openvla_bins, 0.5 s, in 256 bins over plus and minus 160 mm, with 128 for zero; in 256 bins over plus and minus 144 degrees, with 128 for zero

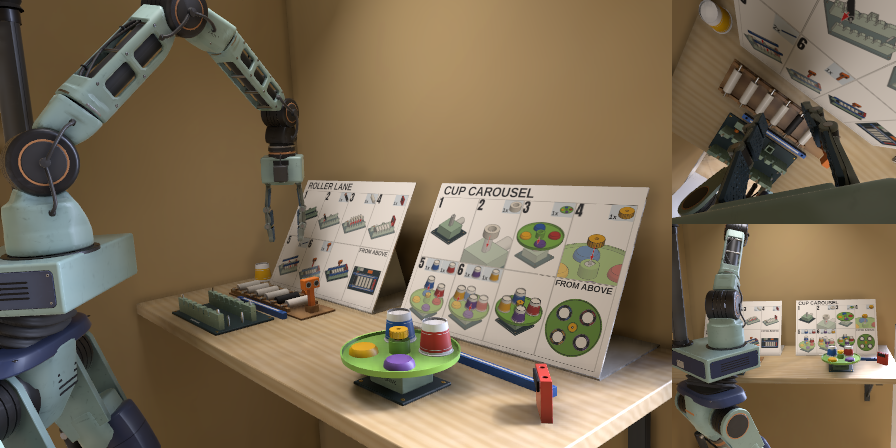R -119 19 1412, 3 97 22, 100 -2 -3, 55. Base. Camera 1171, -7 -99 -14

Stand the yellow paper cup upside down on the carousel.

85 128 230 129 118 126 102 128 128 128
